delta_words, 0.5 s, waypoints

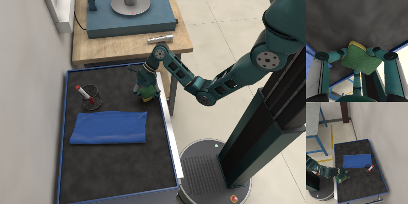R -27 902 681, 0 100 0, 87 0 49, 52, tips 0 -33 151, 30 17 151, -31 18 152. Camera 927, 0 82 57, 100 0 0

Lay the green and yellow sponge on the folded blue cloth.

R up 17 near 1 close 17t500505500i494496499m506496499
